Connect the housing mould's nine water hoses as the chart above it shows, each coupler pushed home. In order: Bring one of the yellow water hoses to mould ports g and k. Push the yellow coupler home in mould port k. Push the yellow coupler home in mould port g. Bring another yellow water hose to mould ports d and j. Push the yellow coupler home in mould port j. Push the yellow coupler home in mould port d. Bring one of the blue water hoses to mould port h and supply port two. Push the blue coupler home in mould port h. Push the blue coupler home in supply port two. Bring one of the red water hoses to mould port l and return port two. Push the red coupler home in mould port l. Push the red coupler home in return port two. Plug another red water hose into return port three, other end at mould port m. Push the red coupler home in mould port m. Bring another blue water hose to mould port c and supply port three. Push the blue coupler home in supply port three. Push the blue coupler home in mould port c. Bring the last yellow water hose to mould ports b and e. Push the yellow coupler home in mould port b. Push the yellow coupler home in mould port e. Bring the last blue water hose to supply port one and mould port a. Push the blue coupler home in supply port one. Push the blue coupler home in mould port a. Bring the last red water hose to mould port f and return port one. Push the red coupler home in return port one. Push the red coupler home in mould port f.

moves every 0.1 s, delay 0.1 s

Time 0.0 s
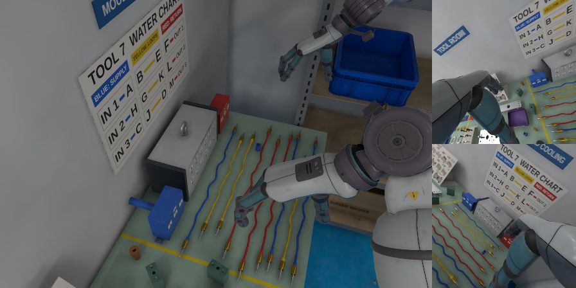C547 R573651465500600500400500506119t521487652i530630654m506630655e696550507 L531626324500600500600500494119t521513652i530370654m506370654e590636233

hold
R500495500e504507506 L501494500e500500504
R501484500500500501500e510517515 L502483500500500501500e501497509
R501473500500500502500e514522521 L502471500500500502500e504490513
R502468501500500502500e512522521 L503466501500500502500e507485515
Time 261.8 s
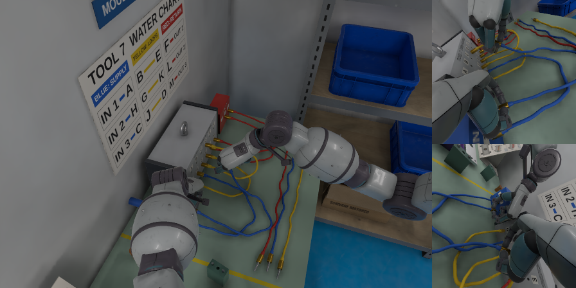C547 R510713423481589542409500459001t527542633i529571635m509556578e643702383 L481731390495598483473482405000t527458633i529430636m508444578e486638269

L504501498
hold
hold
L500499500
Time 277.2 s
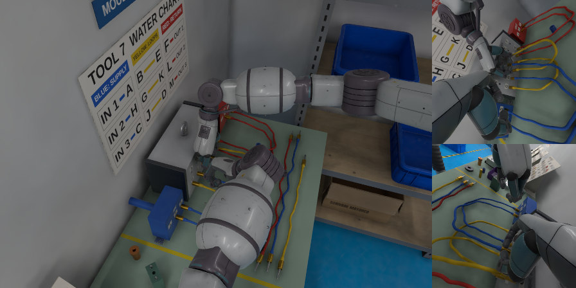C547 R495716434508598519460521411001t526542633i528571636m509556578e604638428 L500704389464591481547500412013t524465634i526418635m509446593e490647268

hold
hold
hold
R501500500
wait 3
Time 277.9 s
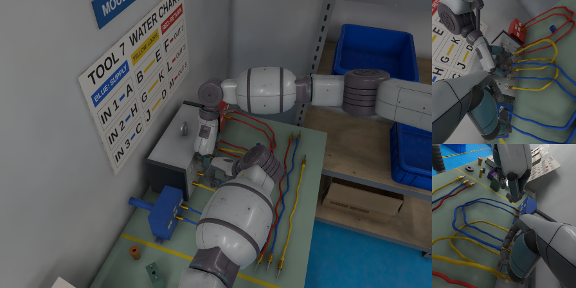C547 R496716434508598519460521411001t526542633i528571636m509556578e605638428 L500704389464591481547500412013t524465634i526418635m509446593e490647268

R499497501498499506500t500512494i502487492
R497495502497498511500t499511495i501488493
R498494504496497515500t499510495i501489493e523506509
R497494503496496515500t500507497i501491495
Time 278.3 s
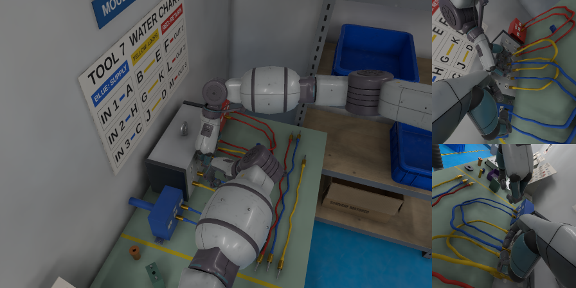C547 R494715434496599516461513409001t525542633i527571636m509556578e610640430 L500704389464591481547500412013t524465634i526418635m509446593e490647268

R499495503497498511500t501503499i502497498
R499499500499499505500t501500500i501499500
R501500499500499502500t501499500i501500500
R503501498501498502500t501499500i501500499
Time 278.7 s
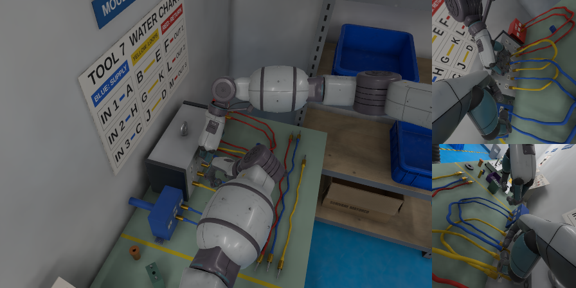C547 R494714434486598513462507408002t526542633i528572637m509556578e615642431 L500704389464591481547500412013t524465634i526418635m509446593e490647268

R508502497501498503500t500499500i500501499
R511502496501497504500t501496500i500503500
R512501497502496504500t500493501i499508500m500499504
R510500496502496504500t499494500i498507500m500498509
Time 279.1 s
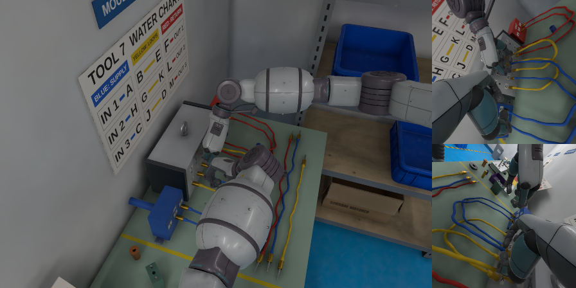C547 R497715433481597514465507407005t526539633i529574636m509556578e619643433 L500704389464591481547500412013t524465634i526418635m509446593e490647268

R506500498501497503500t498498500m500498509
Rt498502499i498501499m500499509 L499500500
R500500500
Rt500502500i500498500m499501505
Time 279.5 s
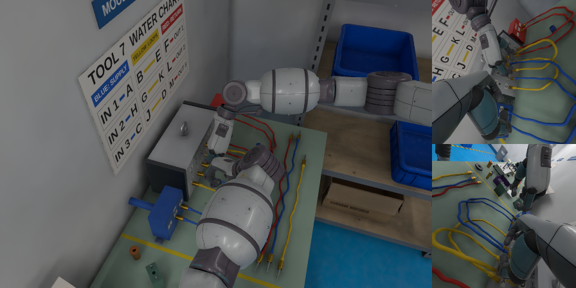C547 R499715433477596515468507406010t524536633i526580635m509554590e624644434 L500704389464591481547500412013t524465634i526418635m509446593e490647268

Rt500504500i500495500
R500500501t500504500
Ri500495500
Rt500503500i501495500
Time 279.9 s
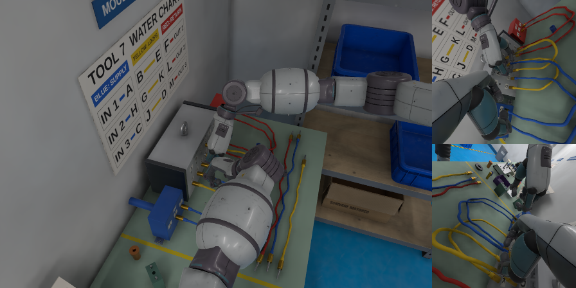C547 R499715433478596515468507406004t524540633i527575635m508555593e624644434 L499704389464591481547500412013t524465634i526418635m509446593e490647268

Ri501495500
Rt500503500i501495500
Rt500504500i500495500
Rt500504500i499500500
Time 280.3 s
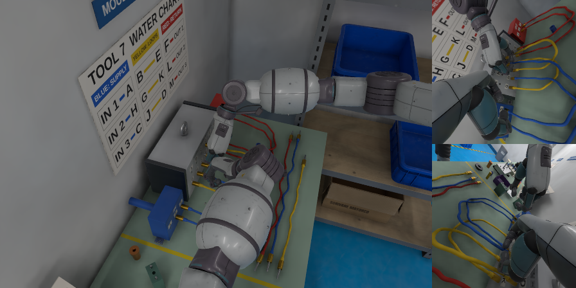C547 R499715433478596515468507406000t524543633i528570636m508555593e624644434 L499704389464591481547500412013t524465634i526418635m509446593e490647268

Rt500500499i500499500
Rt501503498i501495497m500500498
Rt501506496i502491495m501499496
Rt501509495i502490494
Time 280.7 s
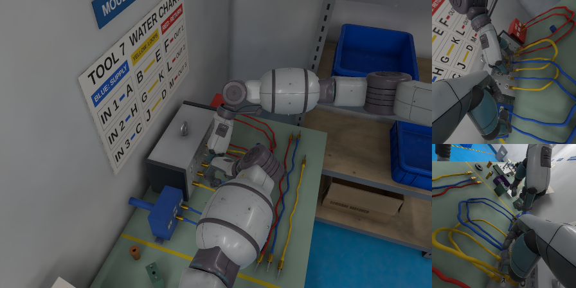C547 R499715433478596515468507406000t524543633i527569636m508555592e624644434 L499704389464591481547500412013t524465634i526418635m509446593e490647268

Rt501509496m500500496
R499500500t501510496i502490495m500500496
R495500502m500500496
R491500503m500500496
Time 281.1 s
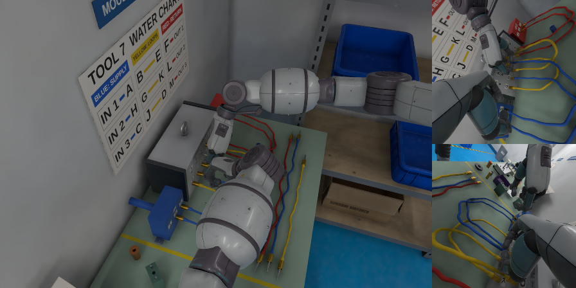C547 R499715433478596515468507406000t524543633i528569636m509554587e624644434 L500704389464591481547500412013t524465634i526418635m509446593e490647268

R487499504
R485499504t500510495i501489494m500500496
R485500505
R486500506m500500496
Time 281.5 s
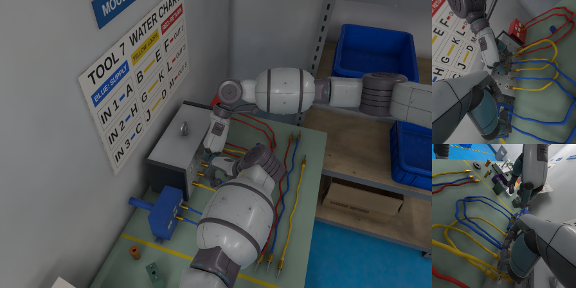C547 R495715434478596515468507406000t526544633i528569636m509554582e620644432 L500703389464591481547500412013t524465634i526418635m509446593e490647268

R484500507
R484501507m500501498
hold
hold
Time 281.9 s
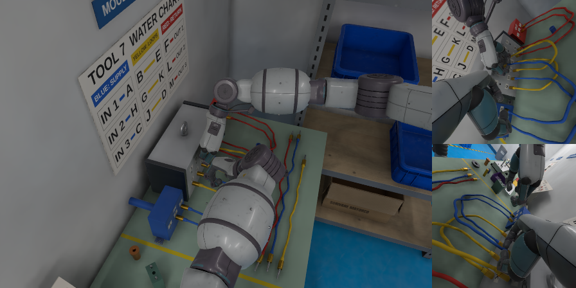C547 R493715434478596515468508406000t526544633i527569636m509555579e616644431 L500703389464591481547500412013t524465634i526418635m509446593e490647268

hold
hold
hold
R493500504t500514494i503486493m500501500
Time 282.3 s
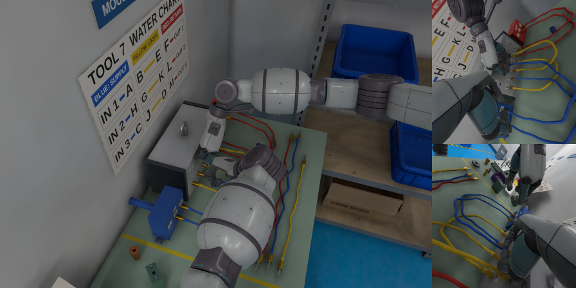C547 R493715435478596515468508406000t526544633i527569636m509555579e616644431 L500703389463591481547501412013t524465634i526418635m509446593e490647268

R497500503t500515493i503485492
R502501500e505497504
R506501497
R504499498t499509495i501492494m500499503
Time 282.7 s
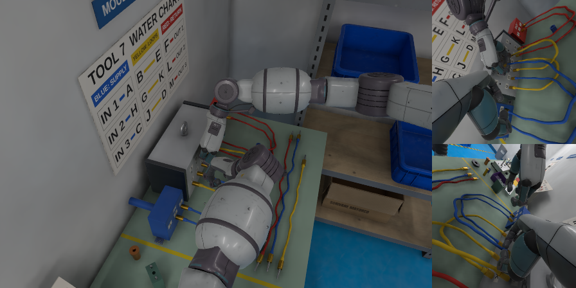C547 R493714434478596515468508406000t526544633i527569636m509556579e617643432 L499704389464591481547500412013t524465634i526418635m509446593e490647268

Rt499499499i500503497m500498509
Rt499492500i499511499m500500510
Rt500490500i499513500m500500508
Ri499510501m500502504
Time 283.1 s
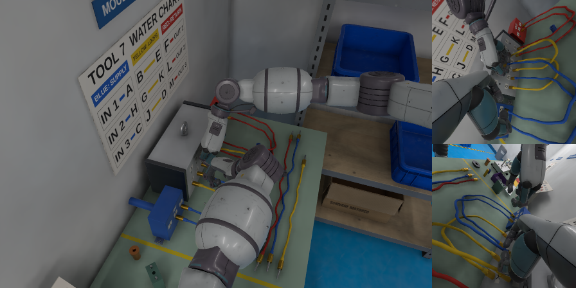C547 R494714434478596515468507406004t524540633i527575635m509555588e618643433 L499704389464591481547500412013t524465634i526418635m509446593e490647268

Rt500497500i499504500m500499504
hold
Ri500499500
hold
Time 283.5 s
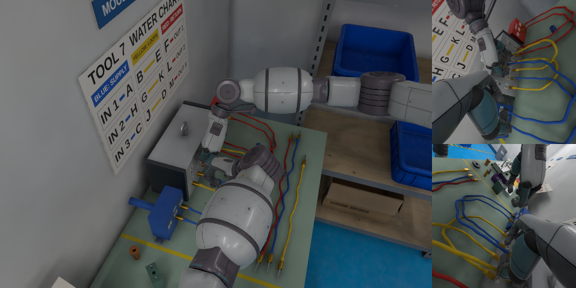C547 R494714434478596515468507406012t524535633i526582635m509554593e619643433 L499704389464591481547500412013t524465634i526418635m509446593e490647268

R502498499
R506491499499503502500
R512484499498506504500t500498500i500502500 L501500500t501502500i500498500
R521477499497510505500t500494500i499506500 L505500496500498499500t500506500i499494500
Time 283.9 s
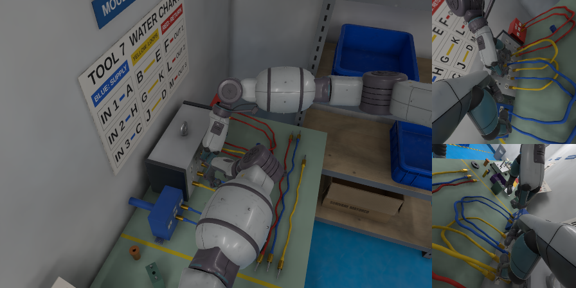C547 R495712434477596515465506406012t524535633i526581635m509554593e620643433 L499704389464591481547500412013t524465634i526418635m509446593e490647268

R530476498496514505500t500491501i499509500 L510500492500497498500t500509500i499491500
R537482501497517504500t500490502i498510502 L515500486500495496500t499511503i498490503
R540490504498518502500t497489508i498510507 L519500481500494495500t496511509i498492507
R542497505498519501500t497491509i498508509e556490510 L522501478500493494500t498508510i498494508e502508491
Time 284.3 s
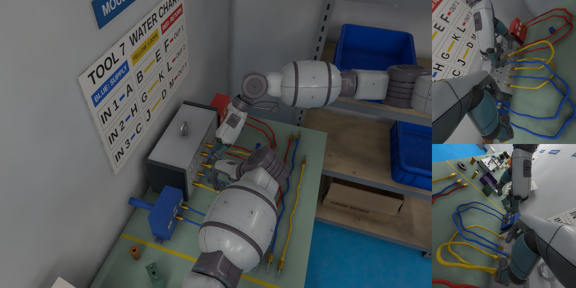C547 R508704434474595517447501415027t524525635i524592637m509554593e640642439 L504704385469593480551499414028t524476635i524408637m509446593e490649267

R543499505499519500500t497495507 L523501478500492494500t497505507i499495507e502508491
R543499506499519500500t500498503i499502503 L524500478500492494500t500502503i499497504e503508491
R542499506499519500500 L525499477500492494500e504510491
R541499507499519500500 L525499478500492494500e504510491
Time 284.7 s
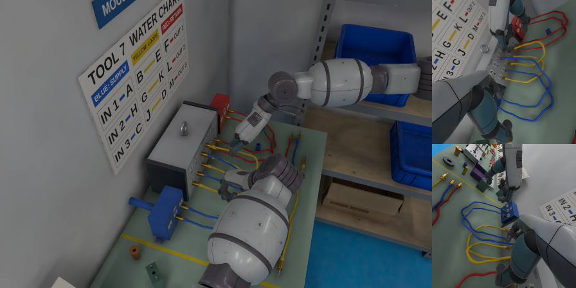C547 R525704437480595522426500433037t521518643i522598645m509554593e662637443 L514704376479595478560495420039t521483644i522401646m509446593e491652262

R541499506499519500500 L526501478500492493500t501500500e505511492
R541499507499519500500 L525500479500493494500
R541499507499520500500 L525500478500493494500
R542502507499520500500 L525502477500492494500
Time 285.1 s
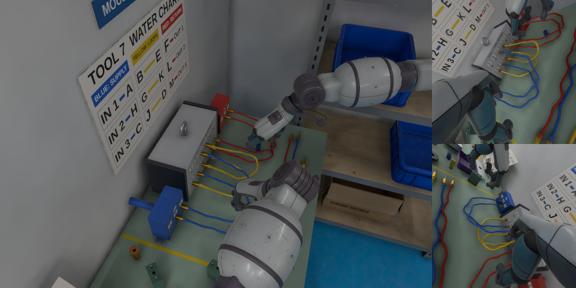C547 R542703440486596526411499455037t522518643i522599645m509554593e680632443 L525704367489597478567490426038t522483645i522401646m509446593e493657258

R542506507499519500500 L524504476500492494500
R542510507499519499500 L523508476499492494500e507512488
R541512508499519499500 L523512476499493494500e508513487
R541515508500519500500 L524516477500493494500e510515485
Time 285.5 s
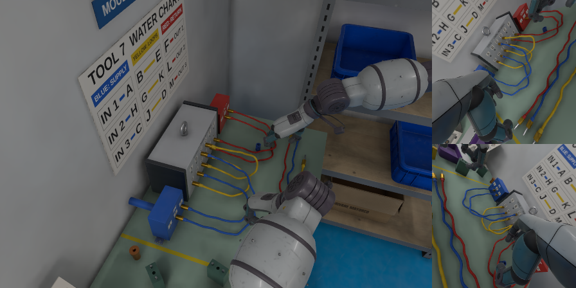C547 R559706443494596527402499482037t522518643i522599645m509554593e696627440 L535706358500597478574485434039t522483645i522401646m509446593e496662253

R542518508500520500500 L524519477500493493500e512518483
R542517506500520500500 L524519478500492493500e512517483
R542518505499519499500 L523520479500492494500
R540520505499518499500 L523520480500493495500
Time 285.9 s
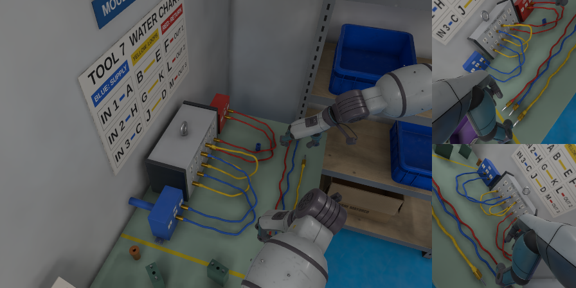C547 R576712446501596527400499509037t522518643i522599645m509554593e708622436 L545714349512597479579478442039t522483645i522401646m509446593e501669246

R537518507500517499500 L521519481500494495500
R529514507500514500500 L516514485500495496500
R519510505500509500500 L511508489500496497500
R509506502
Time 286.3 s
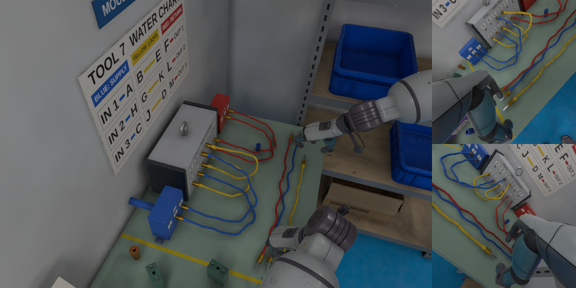C547 R590719448507597525405499530037t522518643i522599645m509554593e716618434 L553720342519596481581474448039t522483645i522401646m509446593e506675240

R503503501500501499500 L501502498
hold
R500500500
hold
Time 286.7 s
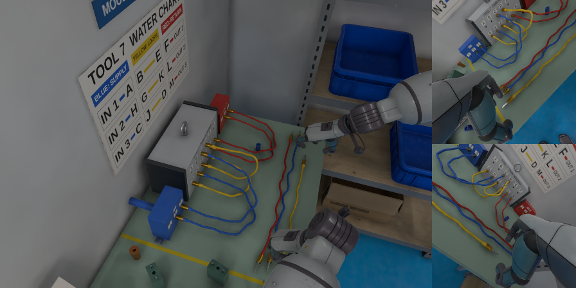C547 R592720449508597524405500532037t522518643i522599645m509554593e716618433 L554721341520596481582473449039t522483645i522401646m509446593e507676238

hold
hold
R500499500 L501498500
hold
hold
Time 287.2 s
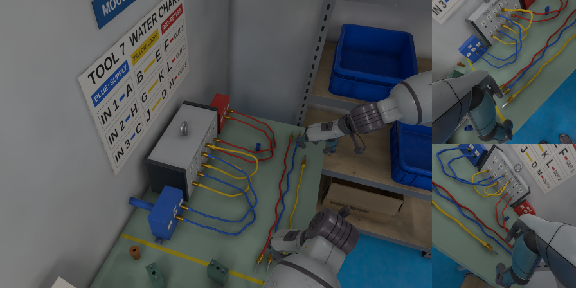C547 R592720449508597524405500532037t522518643i522599645m509554593e716618433 L554721341520596481582473449039t522483645i522401646m509446593e507676238

hold
R499506498497500501500 L501505502502498502500t499502502i499498502
R498512496493500502500 L501510504504496506500t499503504i499497504
R498520495489500504500 L502517506505495509500e508509506
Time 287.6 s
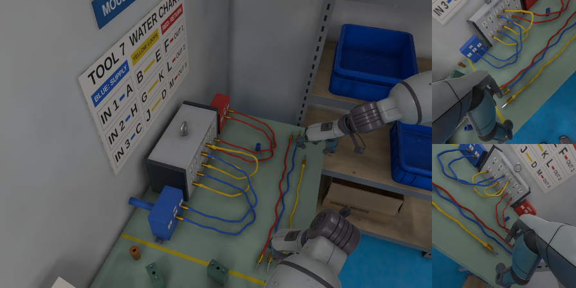C547 R592721448508597522405500532037t522518643i522599645m509554593e716618433 L555722341519597483583475450040t522484646i522400647m509446593e508676239

R498523495488500505500 L503519507506493511500e510510507
R498522496489500504500 L503519505506493510500e511511504
R498518498492500503500 L502517503506494508500e510510500
R499516499494500502500 L500517500505495506500
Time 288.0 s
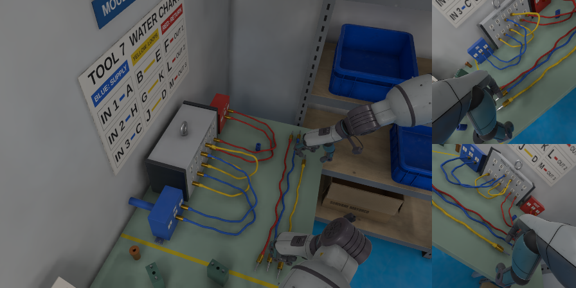C547 R591730446503600507405500532037t522518643i522599645m509554593e715620433 L555729344507599491590490457043t521485649i521398650m509446593e511680241

R500515499496500502500 L500515499505496504500
R501513500497500502500 L500514499505497503500
R502513501497500501500t501501497i501498497 L500512499505497503500t501498497i501502497
R501509501t502505491i502495492 L500509500503498502500t502494491i502505492
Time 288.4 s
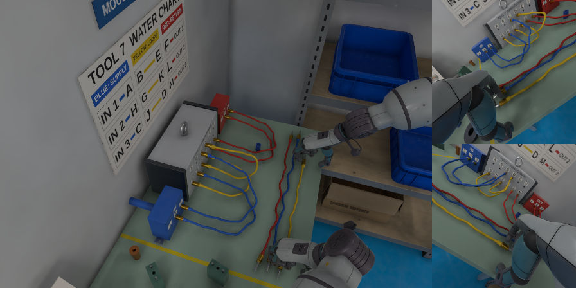C547 R591736445500600501405500532037t522518643i522599645m509554593e714623433 L554735344501600498592498461043t521485649i521399650m509446593e515683239

R500506501i502495492 L500506500t502495491i502505492
R499505500t501504494i501496494 L499505500t501496492i501504492
R499507500t501504497i501496497 L501507499t501496492i501504492
R500506500i501496499 L501508500t501496494i501504494
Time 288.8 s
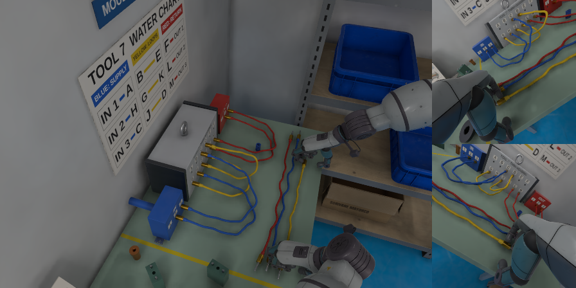C547 R590739445500600500405500532029t524524634i524592636m509554593e714624433 L555738344500600500593500463033t523479638i523405640m509446593e516684237

R500504500i500496500 L501507501t501496496i501504497
R500502500t500502500i500495500 L500505501t500497499i500504500
R499502500t500503500i501495500 L500505501i501504501
Rt500505500i501495500 L499503501t500498500i501505500
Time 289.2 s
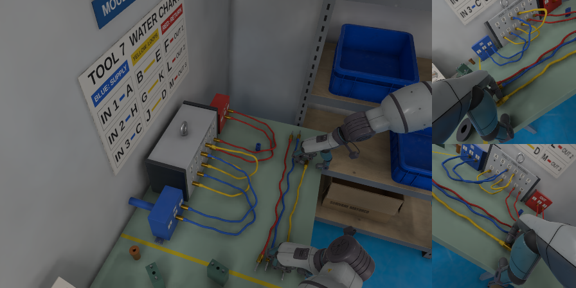C547 R591740445500600500405500532023t524527633i525587635m509554593e713626433 L555740344500600500593500463025t524474633i525411635m509446593e517685237

Ri501495500 Lt500497500i500505500
Rt500503500i500495500 L501502500t500495500i500505500
Rt500503500i500495500 Li500505500
Rt500503500i501495500 L501501500t500496500i500504501
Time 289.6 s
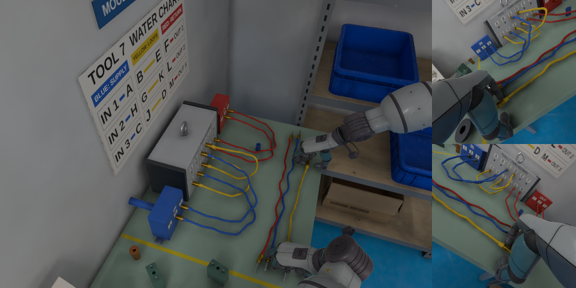C547 R590740445500600500405500532015t524532633i526581635m509554593e713626433 L555740345500600500593500463018t524470633i526417635m509446593e517685237

Rt500503500i501495500 Lt500497500i500504501
Rt500503500i501495500 Lt500497500i500504501
Rt500504500i500496500 L500501499t500497500i501505500
Rt500504500i500496500 Lt500497500i501505500
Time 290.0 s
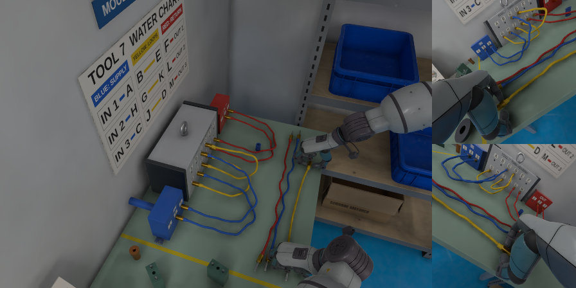C547 R590740445500600500405500532008t525536633i527574635m509554593e713626433 L555740345500600500593500463012t524466633i526421635m509446593e517685237

Rt499504500i500496501 Lt500497500i501505500
Rt499504500i500496501 Lt500496500i500504501
Rt500501499i500499499 Li500504501
Rt501503498i501497497m500500497 Lt500496500i500504501
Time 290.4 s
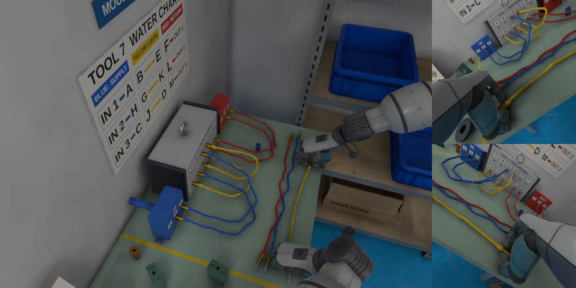C547 R590740445500600500405500532003t524539634i527571636m509554593e713626433 L555740344500600500593500463005t524462634i527427635m509446593e517685237

R500502500t501506497i501494496m500499496 Lt500499499i500501499
L501501500t501497498i501503498m500500497
Rt501508497i501493497m500500496 Lt501494496i501506496m500501496
Rm500500496
